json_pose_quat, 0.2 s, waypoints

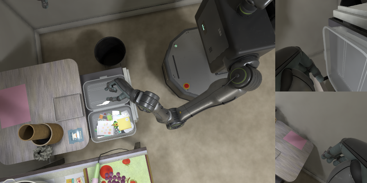R 709 -26 572, 0 0 -100, 100 0 0, 114, tips 18 -13 147, 25 124 148, 5 125 149, -15 125 145, -33 123 122. L 700 181 108, 89 5 -45, 2 99 14, 20, tips 18 -29 148, 18 -83 149, 7 -52 89, -12 -48 79, -25 -46 71. Camera 582 379 1068, -3 -18 -98, -98 21 -1
{"right": {"position": [0.709, -0.026, 0.572], "rotation": [0.000, 0.707, 0.707, -0.002], "gripper": 0.114, "thumb": [0.018, -0.013, 0.147], "index": [0.025, 0.124, 0.148], "middle": [0.005, 0.125, 0.149], "ring": [-0.015, 0.125, 0.145], "little": [-0.033, 0.123, 0.122]}, "left": {"position": [0.700, 0.181, 0.108], "rotation": [0.520, 0.044, 0.851, 0.057], "gripper": 0.020, "thumb": [0.018, -0.029, 0.148], "index": [0.018, -0.083, 0.149], "middle": [0.007, -0.052, 0.089], "ring": [-0.012, -0.048, 0.079], "little": [-0.025, -0.046, 0.071]}}

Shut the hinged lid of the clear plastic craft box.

{"right": {"rotation": [0.000, 0.707, 0.707, -0.001]}, "left": {"position": [0.711, 0.119, 0.096], "rotation": [0.532, 0.119, 0.837, 0.052], "gripper": 0.021}}
